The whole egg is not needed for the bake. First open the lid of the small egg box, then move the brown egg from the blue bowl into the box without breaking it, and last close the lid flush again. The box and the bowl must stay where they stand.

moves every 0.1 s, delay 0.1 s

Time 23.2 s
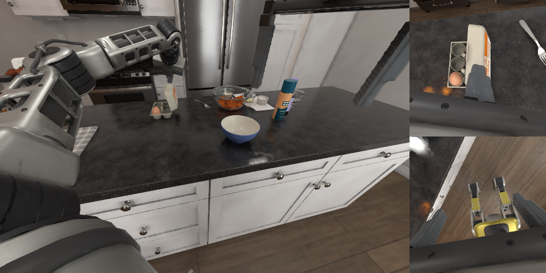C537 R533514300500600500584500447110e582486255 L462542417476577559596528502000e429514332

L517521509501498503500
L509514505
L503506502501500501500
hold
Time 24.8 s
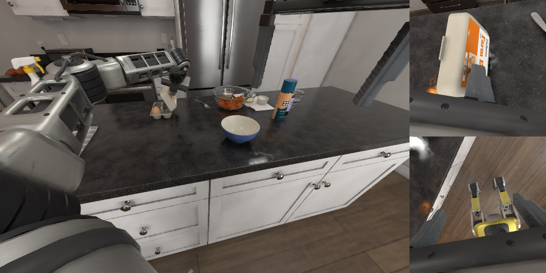C537 R533514300500600500585500447110e582486255 L459557420469574560594534507000e429518333

L471508495
L473512496
L475515496
L479516497
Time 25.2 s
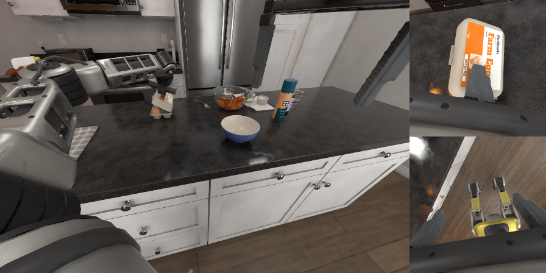C537 R533514300500600500584500447110e582486255 L447559418469574560594534507000e419521328

L486513498
L491510498
L495506499
L499503500
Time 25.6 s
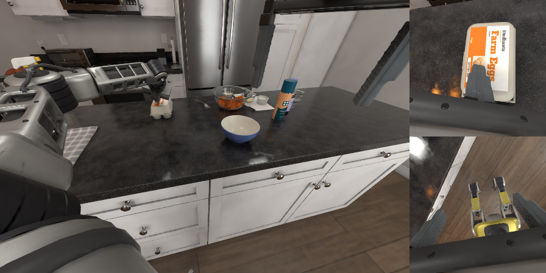C537 R533514300500600500585500447110e582486255 L440565416469574559594534507000e414523326

hold
hold
L500497500499500500514
L500490500499500500531
L501479496
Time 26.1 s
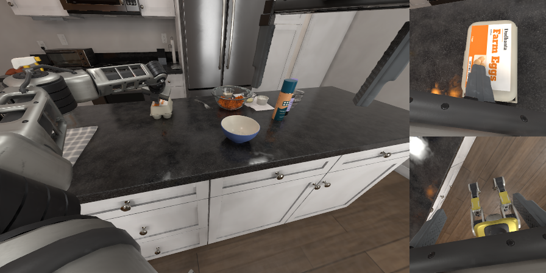C537 R533514300500600500585500447110e582486255 L440565416469574559594534507005e414523326

L501469491500500500534
L501464482
L501465474500500500539
L502465471
